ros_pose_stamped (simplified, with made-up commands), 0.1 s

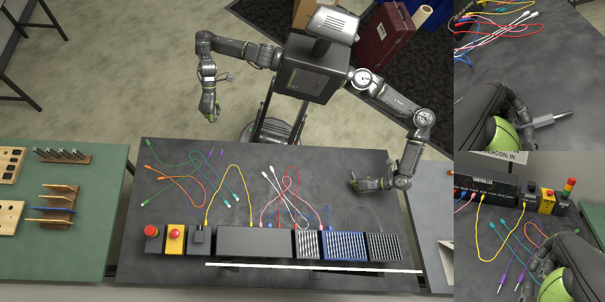R 361 -347 231, 4 38 -93, 100 -7 1, 4, tips 17 33 106, 18 61 108, 6 44 74, -10 40 66, -21 39 59. L 365 404 1, -32 -19 -93, -49 87 -1, 0, tips 18 -37 105, 19 -54 107, 7 -44 69, -10 -40 61, -21 -39 56. Base. Camera 949 -183 1258, -40 -7 -92, -29 96 6
right_pose: {position: {x: 0.3606, y: -0.3468, z: 0.2308}, orientation: {x: -0.716, y: -0.671, z: -0.145, w: 0.128}}
right_gripper: {position: 0.0039}
right_thumb: {thumb_x: 0.0172, thumb_y: 0.0333, thumb_z: 0.1064}
right_index: {index_x: 0.0181, index_y: 0.0609, index_z: 0.1079}
right_middle: {middle_x: 0.0063, middle_y: 0.0436, middle_z: 0.0741}
right_ring: {ring_x: -0.0098, ring_y: 0.0401, ring_z: 0.0660}
right_little: {little_x: -0.0215, little_y: 0.0392, little_z: 0.0594}
left_pose: {position: {x: 0.3648, y: 0.4040, z: 0.0008}, orientation: {x: 0.251, y: -0.950, z: 0.051, w: 0.181}}
left_gripper: {position: 0.0000}
left_thumb: {thumb_x: 0.0176, thumb_y: -0.0370, thumb_z: 0.1053}
left_index: {index_x: 0.0192, index_y: -0.0540, index_z: 0.1072}
left_middle: {middle_x: 0.0067, middle_y: -0.0437, middle_z: 0.0688}
left_ring: {ring_x: -0.0096, ring_y: -0.0404, ring_z: 0.0612}
left_little: {little_x: -0.0206, little_y: -0.0393, little_z: 0.0557}
base: {forward: 0.0000, left: 0.0000, turn_left: 0.000}

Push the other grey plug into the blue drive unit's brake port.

right_thumb: {thumb_x: 0.0172, thumb_y: 0.0332, thumb_z: 0.1064}
right_index: {index_x: 0.0180, index_y: 0.0610, index_z: 0.1080}
right_middle: {middle_x: 0.0062, middle_y: 0.0436, middle_z: 0.0740}
right_ring: {ring_x: -0.0099, ring_y: 0.0403, ring_z: 0.0655}
right_little: {little_x: -0.0213, little_y: 0.0392, little_z: 0.0595}
left_pose: {position: {x: 0.3634, y: 0.4037, z: 0.0240}, orientation: {x: 0.265, y: -0.946, z: 0.053, w: 0.180}}
left_thumb: {thumb_x: 0.0178, thumb_y: -0.0400, thumb_z: 0.1040}
left_index: {index_x: 0.0198, index_y: -0.0507, index_z: 0.1054}
left_middle: {middle_x: 0.0067, middle_y: -0.0436, middle_z: 0.0668}
left_ring: {ring_x: -0.0097, ring_y: -0.0405, ring_z: 0.0594}
left_little: {little_x: -0.0205, little_y: -0.0393, little_z: 0.0541}
base: {forward: 0.0001, left: 0.0000, turn_left: 0.000}
